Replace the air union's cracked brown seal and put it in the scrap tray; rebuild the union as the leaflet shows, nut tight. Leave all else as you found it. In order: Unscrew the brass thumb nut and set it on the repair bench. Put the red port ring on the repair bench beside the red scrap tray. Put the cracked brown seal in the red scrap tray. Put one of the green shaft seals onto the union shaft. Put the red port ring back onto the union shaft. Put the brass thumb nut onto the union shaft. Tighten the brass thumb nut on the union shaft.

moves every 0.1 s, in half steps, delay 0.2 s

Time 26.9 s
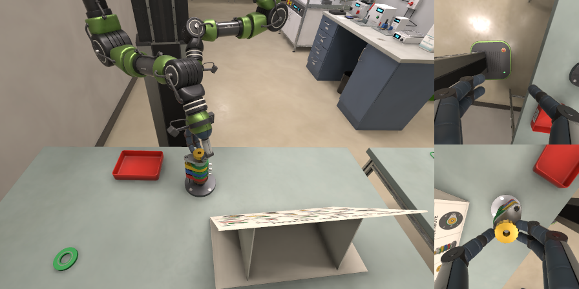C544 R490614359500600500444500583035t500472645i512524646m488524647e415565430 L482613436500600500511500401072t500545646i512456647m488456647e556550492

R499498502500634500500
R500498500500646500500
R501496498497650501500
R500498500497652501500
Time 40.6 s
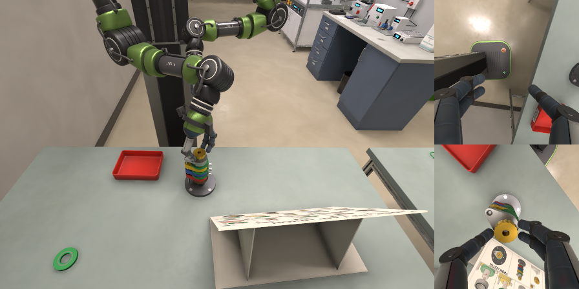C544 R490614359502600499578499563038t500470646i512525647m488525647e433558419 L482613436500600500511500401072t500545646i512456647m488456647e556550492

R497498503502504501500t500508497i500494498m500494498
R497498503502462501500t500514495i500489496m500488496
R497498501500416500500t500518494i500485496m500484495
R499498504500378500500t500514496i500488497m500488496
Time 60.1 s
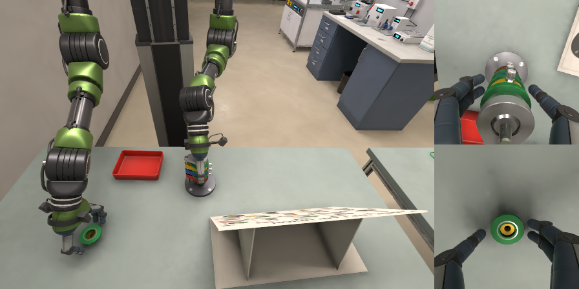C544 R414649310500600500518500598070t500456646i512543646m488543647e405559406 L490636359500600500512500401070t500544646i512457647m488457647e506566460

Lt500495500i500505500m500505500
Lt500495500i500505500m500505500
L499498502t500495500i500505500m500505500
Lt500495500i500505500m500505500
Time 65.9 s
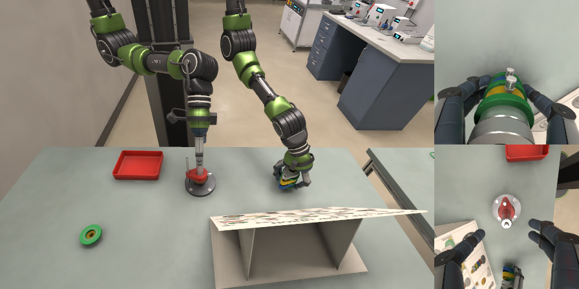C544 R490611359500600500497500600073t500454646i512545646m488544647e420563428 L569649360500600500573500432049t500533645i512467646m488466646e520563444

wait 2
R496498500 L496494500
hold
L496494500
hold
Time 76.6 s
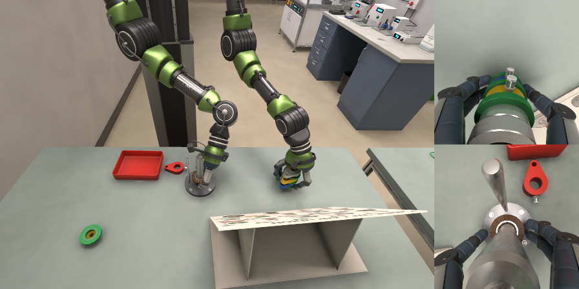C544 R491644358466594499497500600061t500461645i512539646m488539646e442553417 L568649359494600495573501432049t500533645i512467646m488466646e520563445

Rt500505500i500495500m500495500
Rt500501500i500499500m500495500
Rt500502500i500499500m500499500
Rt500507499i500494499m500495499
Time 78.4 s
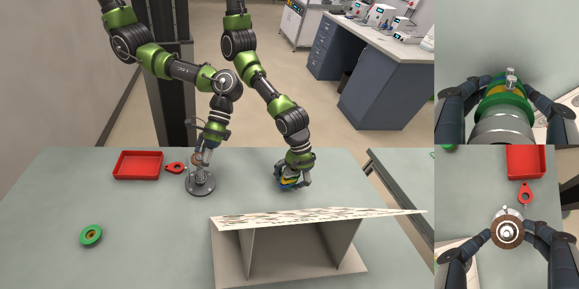C544 R491619358467594499497500600050t500467645i512534646m488533646e435558422 L568649359494600495573501432049t500533645i512467646m488466646e520563445

R466454510497522497500
R444480516494534493500
R425504521493544491500
R413518528492552488500
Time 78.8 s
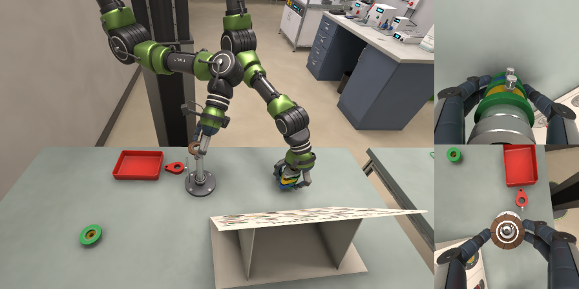C544 R487608359468595500504501600050t500467645i512534646m488533646e431559423 L568649359494600495573501432049t500533645i512467646m488466646e520563445

R409526528490556487500
R407528527490558487500
R408528525490558487500
R406530525492556488500
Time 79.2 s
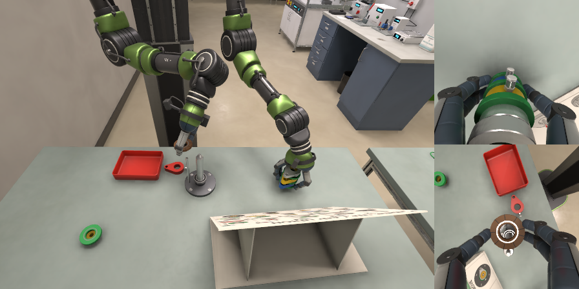C544 R476610363474597503529505596050t500467645i512534646m488533646e423563427 L568649359494600495573501432049t500533645i512467646m488466646e520563445

R408530525492556488500
R407530527492556488500
R406528529490558487500
R406526531490558487500
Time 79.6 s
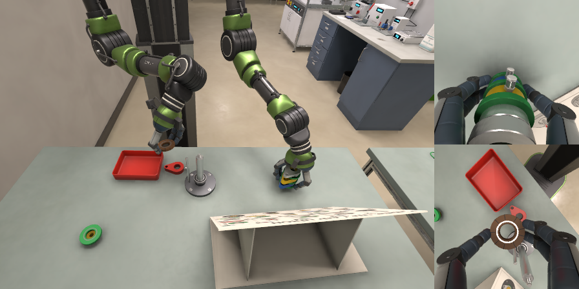C544 R459616368484599505562506578050t500467645i512534646m488533646e410566434 L568649359494600495573501432049t500533645i512467646m488466646e520563445

R406526529490558487500
R408532530492556488500
R413544529492554488500
R425556526493546491500
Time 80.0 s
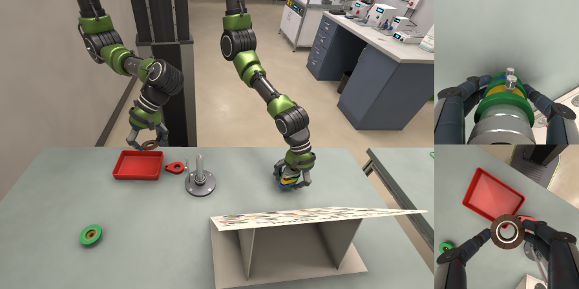C544 R446620372492600503582504556050t500467645i512534646m488533646e402567440 L568649359494600495573501432049t500533645i512467646m488466646e520563445

R442564520494534493500
R463564511496520494500
R483558506
R494544504498504499500
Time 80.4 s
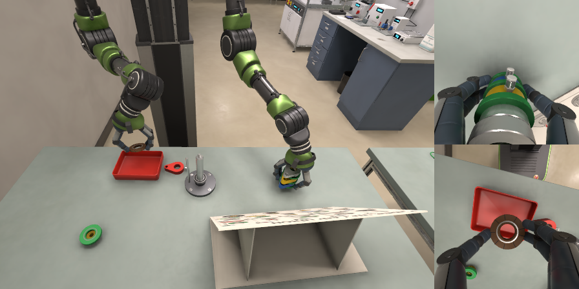C544 R433630376499600500595500530050t500467645i512534646m488533646e395566449 L568649359494600495573501432049t500533645i512467646m488466646e520563445

R499526504
hold
R499502502500500500500
hold
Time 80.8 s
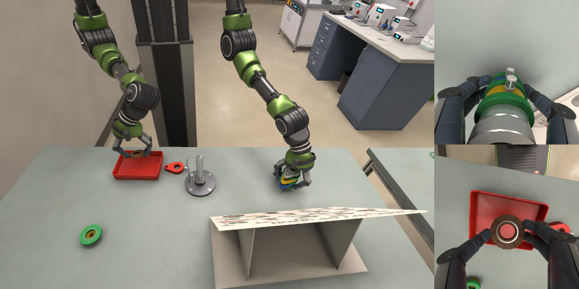C544 R431637377500600499596500527050t500467645i512534646m488533646e395566449 L568649359494600495573501432049t500533645i512467646m488466646e520563445

hold
R497508492
R497518486
R497536486
R497548490
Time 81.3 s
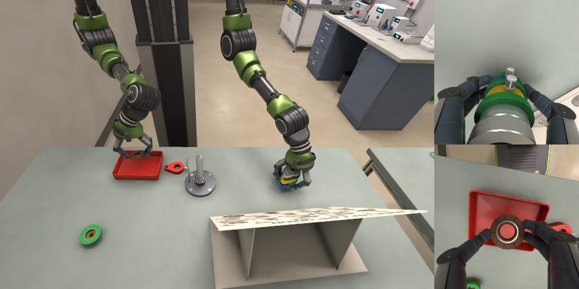C544 R431638376500600499596500527050t500467645i512534646m488533646e396567448 L568649359494600495573501432049t500533645i512467646m488466646e520563445

R497550497
R498544499
R497534501
R497526503t500511498i500491499m500492499
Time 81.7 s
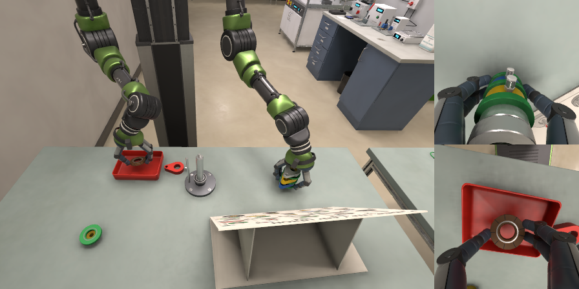C544 R431646374500600500596500527050t500467645i512534646m488533646e398567446 L568649359494600495573501432049t500533645i512467646m488466646e520563445

R497516503t500504500i500497500m500497500
Rt500499500i500501500m500501500
Rt500498500i500502500m500502500
Rt500497500i500503500m500503500
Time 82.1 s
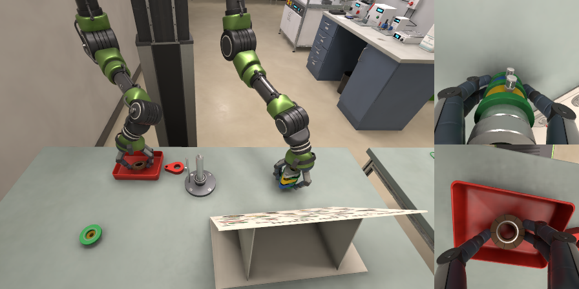C544 R431650374500600500596500527051t500466645i512535646m488534647e398567445 L568649359494600495573501432049t500533645i512467646m488466646e520563445

Rt500496500i500504500m500504500
Rt500492500i500507500m500507500
hold
hold
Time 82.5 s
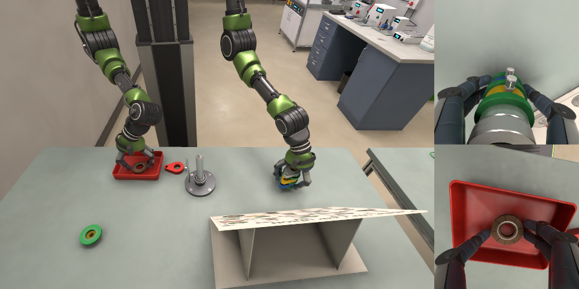C544 R431650374500600499596500527059t500462645i512538646m488538647e398567445 L568649359494600495573501432049t500533645i512467646m488466646e520563445

hold
R497476501m500501500
R496454499
R494432489502494501500
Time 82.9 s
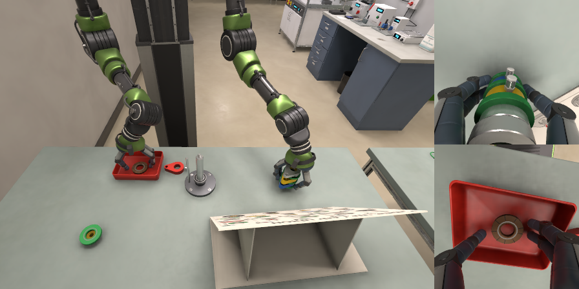C544 R431650374500600499596500527069t500456645i512543646m488542647e398567445 L568649359494600495573501432049t500533645i512467646m488466646e520563445

R492426473503484503500
R486438445505466509500
R482456417508450512500
R475472395509440515500
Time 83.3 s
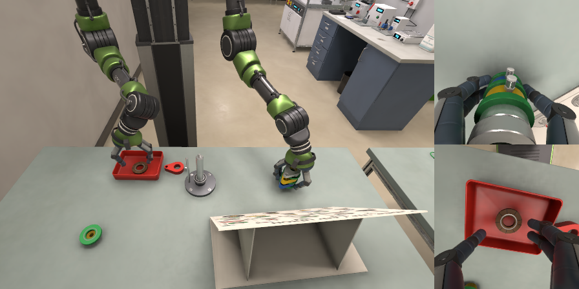C544 R430639372499600500595501532069t500456645i512543646m488542647e398567446 L568649359494600495573501432049t500533645i512467646m488466646e520563445

R472480387510434517500
R469484384510432517500
R467484385510432517500
R466484387508432516500
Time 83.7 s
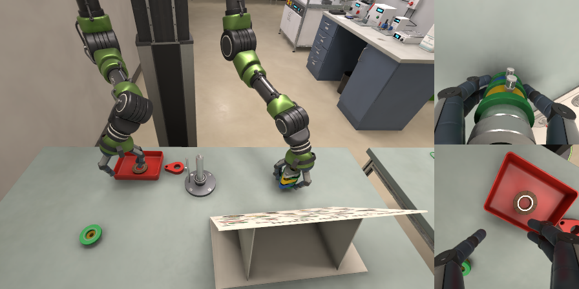C544 R426635355490599505578504562069t500456645i512543646m488542647e404567436 L568649359494600495573501432049t500533645i512467646m488466646e520563445

R468482388509432515500
R470482388509430515500
R470480387509430515500
R470484387508432516500
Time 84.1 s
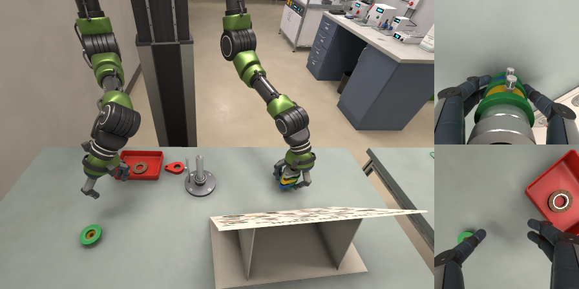C544 R421632336479598506548505588069t500456645i512543646m488542647e407565425 L568649359494600495573501432049t500533645i512467646m488466646e520563445

R473492392507434514500
R476518410506446511500
R481542434503458508500
R489556463502474505500
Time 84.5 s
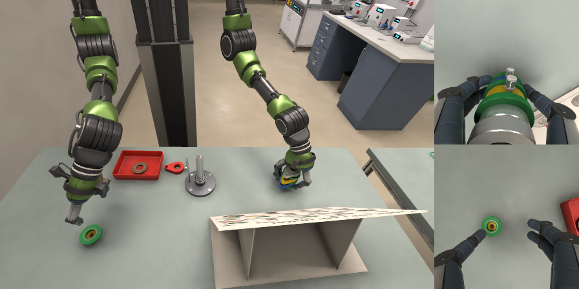C544 R416630317469595502511501599069t500456645i512543646m488542647e409562414 L568649359494600495573501432049t500533645i512467646m488466646e520563445

R495556485
R499540497
hold
hold
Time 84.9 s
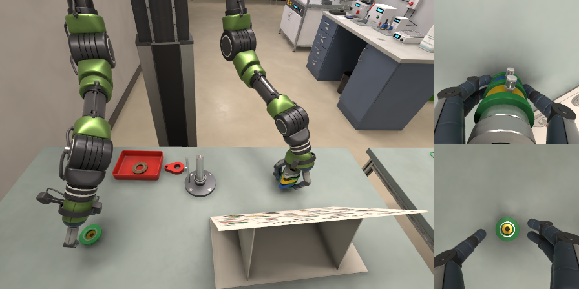C544 R414639310466594499496499600069t500456645i512543646m488543647e410560408 L568649359494600495573501432049t500533645i512467646m488466646e520563445

hold
hold
hold
hold
R499518502
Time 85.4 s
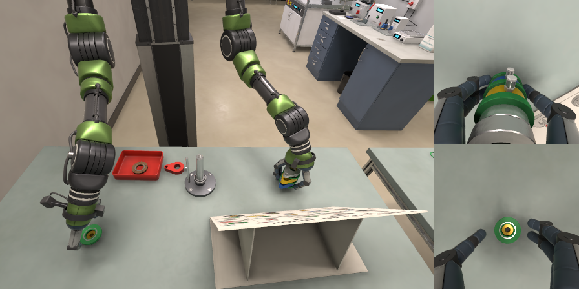C544 R414641310466594499496500600069t500456645i512543646m488543647e410559407 L568649359494600495573501432049t500533645i512467646m488466646e520563445

R502538501
R504548501
R504546501498500499500t500505500i500496500m500496500
R501532503i500495500m500495500
R500516504498502499500t500505500i500495500m500495500
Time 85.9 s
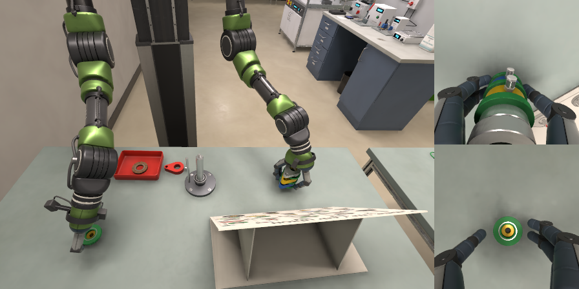C544 R414647310466594499496500600069t500456645i512543646m488542647e411558404 L568649359494600495573501432049t500533645i512467646m488466646e520563445

Rt500505500i500495500m500495500
R499500502500500500500t500505500i500495500m500495500
Rt500505500i500495500m500495500
Rt500505500i500495500m500495500
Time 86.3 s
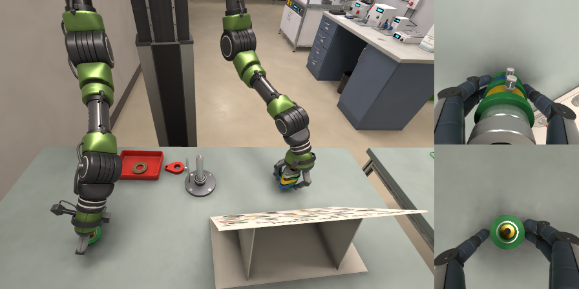C544 R415650310466594499497500600057t500463645i512537646m488537647e412557403 L568649359494600495573501432049t500533645i512467646m488466646e520563445

Rt500501500i500499500m500499500
Rt500506499i500496499m500495499
Rt500511498i500491499m500491499
Rt500514497i500489498m500488498
R499488504i500489498
R502472505t500515497i500488498m500488498
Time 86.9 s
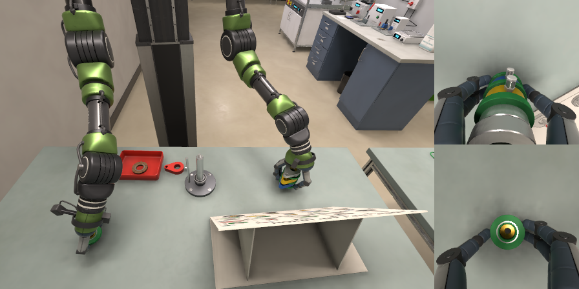C544 R415650310466594499497500600051t500466645i512534646m488534647e412557402 L568649359494600495573501432049t500533645i512467646m488466646e520563445

R512452513
R529440525
R551434540
R575438554
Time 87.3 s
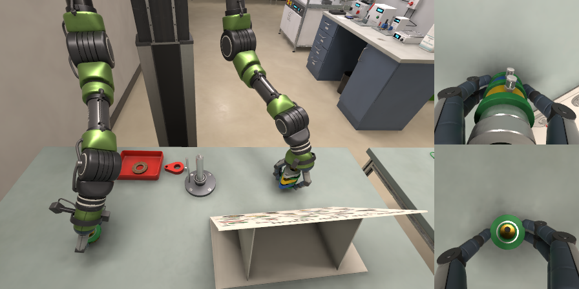C544 R416645311466594499497500600050t500467645i512534646m488533647e411559407 L568649359494600495573501432049t500533645i512467646m488466646e520563445

R591442563
R600444566
R602442567
R602440567
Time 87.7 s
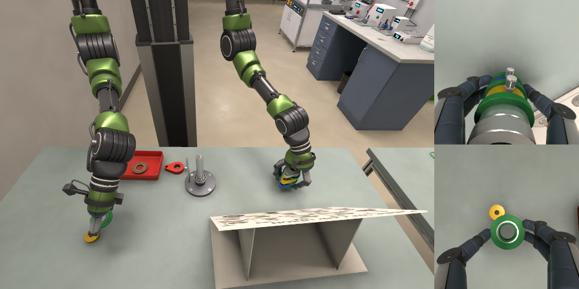C544 R428635319466594498496500600050t500467645i512534646m488533647e413562416 L568649359494600495573501432049t500533645i512467646m488466646e520563445

R602438569
R601438571
R601440571
R600442568
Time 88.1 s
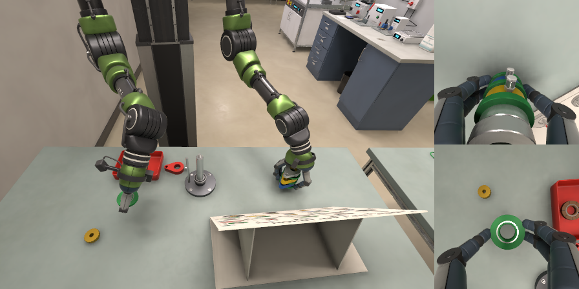C544 R446626330466594498496501600050t500467645i512534646m488533647e416563420 L568649359494600495573501432049t500533645i512467646m488466646e520563445

R600444568
R602444569
R603444570
R605444571500502500500
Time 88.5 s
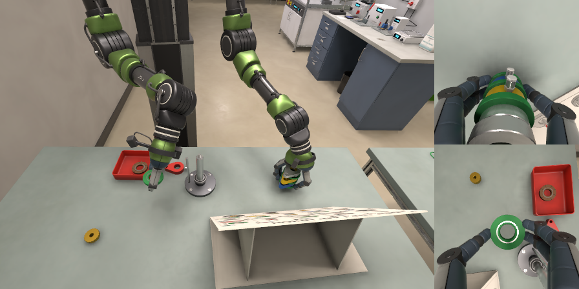C544 R461617339466594498496501600050t500467645i512534646m488533647e420562422 L568649359494600495573501432049t500533645i512467646m488466646e520563445

R602448569
R594458566
R577480555
R556508542
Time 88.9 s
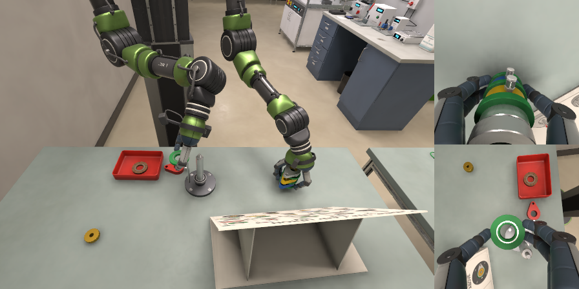C544 R481607352466594498497501600050t500467645i512534646m488533647e430559422 L568649359494600495573501432049t500533645i512467646m488466646e520563445

R534532529
R517544518
R505538509
R498524506
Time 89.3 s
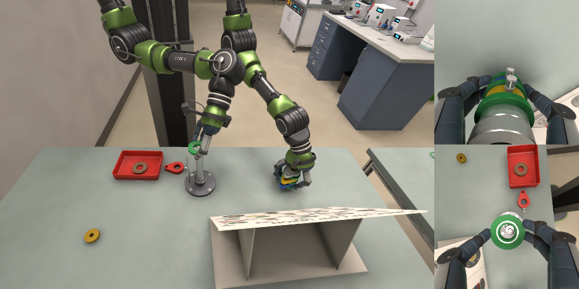C544 R491609358466594498497501600050t500467645i512534646m488533647e435558422 L568649359494600495573501432049t500533645i512467646m488466646e520563445

hold
hold
hold
hold
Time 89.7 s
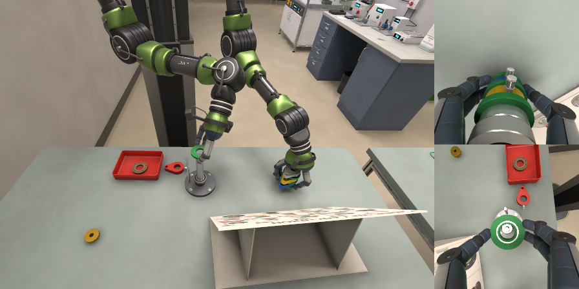C544 R491613359466594499497501600050t500467645i512534646m488533647e435558422 L568649359494600495573501432049t500533645i512467646m488466646e520563445

R498506499501500503500
R497512497
R497518497501500503500
R496518499501500503500
R496516500
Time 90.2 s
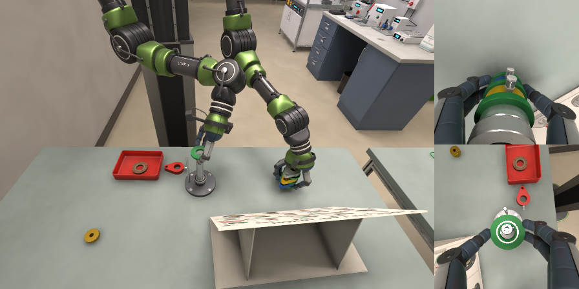C544 R491614358465594499497500600050t500467645i512534646m488533647e436557421 L568649359494600495573501432049t500533645i512467646m488466646e520563445

R496514500
R496514500
R497512501
R497508503
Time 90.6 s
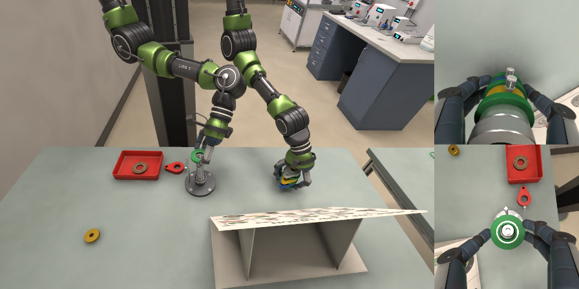C544 R491618358464593500497499600050t500467645i512534646m488533647e436557421 L568649359494600495573501432049t500533645i512467646m488466646e520563445

hold
hold
hold
hold
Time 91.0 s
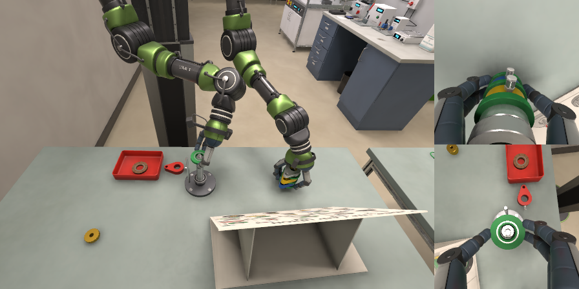C544 R491619358464593500497499600050t500467645i512534646m488533647e436557421 L568649359494600495573501432049t500533645i512467646m488466646e520563445

hold
hold
R497510501
R498524499
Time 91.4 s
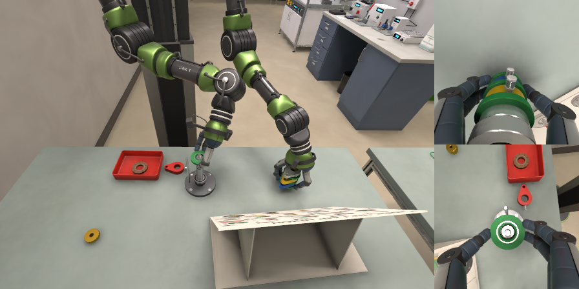C544 R491619358464593500497499600050t500467645i512534646m488533647e436557421 L568649359494600495573501432049t500533645i512467646m488466646e520563445

R496540499
R496552499
R496560499
R498564499
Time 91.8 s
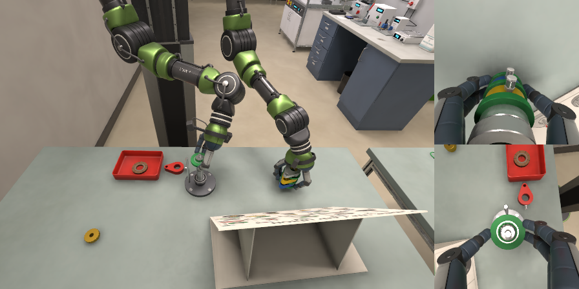C544 R491624358464593500497499600050t500467645i512534646m488534647e437556420 L568649359494600495573501432049t500533645i512467646m488466646e520563445

R497566501
R497564501
R497558503
R497548503
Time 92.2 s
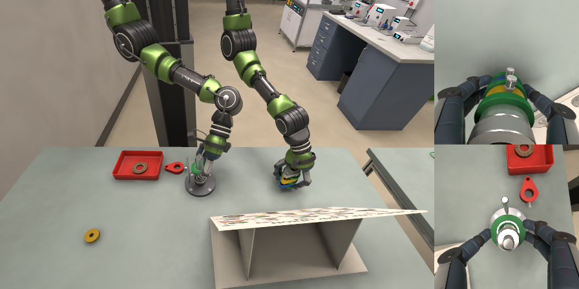C544 R491634358463593500497499600050t500468645i512535646m488534647e441554418 L568649359494600495573501432049t500533645i512467646m488466646e520563445

R495538502
R497528501t500510498i500490498m500490498
Rt500503500i500497500m500497500
Rt500499500i500501500m500501500
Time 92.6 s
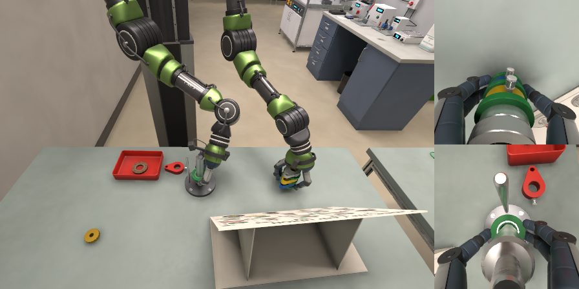C544 R490643358464593500497499600050t500468645i512534646m488534647e444552416 L568649359494600495573501432049t500533645i512467646m488466646e520563445

Rt500498500i500502500m500502500
Rt500497500i500503500m500503500
Rt500496500i500504500m500504500
Rt500491500i500508500m500508500
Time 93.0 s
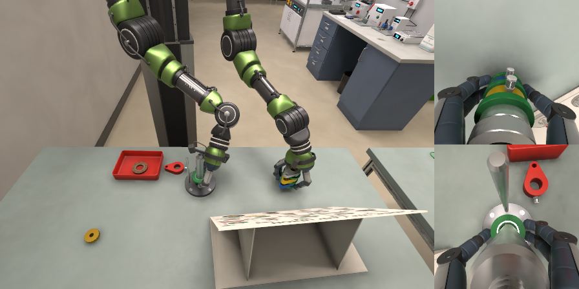C544 R491644358464593500497499600054t500465645i512537647m488536647e444551416 L568649359494600495573501432049t500533645i512467646m488466646e520563445

Ri500505500m500506500
hold
hold
R497498503
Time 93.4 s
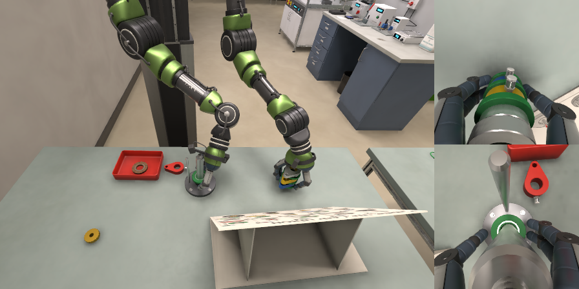C544 R491644358464593500497499600068t500457645i512543647m488543647e444551416 L568649359494600495573501432049t500533645i512467646m488466646e520563445

hold
R497498503
R497498503
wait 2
R497474503
R497448503
R497418503
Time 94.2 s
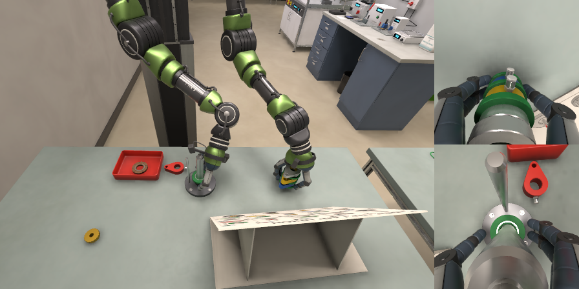C544 R490643358464593500497499600070t500456645i512543647m488543647e444552416 L568649359494600495573501432049t500533645i512467646m488466646e520563445

R497400503
R497390503
R497388503
R497388501
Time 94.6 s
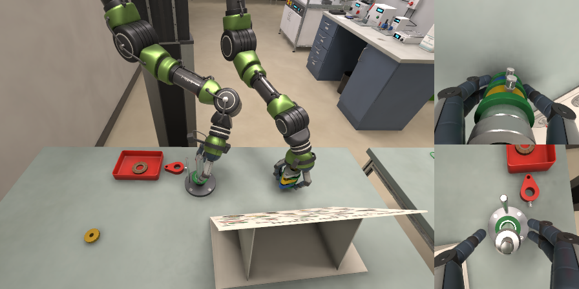C544 R490629358464593499497500600070t500456645i512543647m488543647e438556420 L568649359494600495573501432049t500533645i512467646m488466646e520563445

R495392502500502500500
R480412503500502496500
R461440506500500489500t500499500i500501500
R431486511501500481500
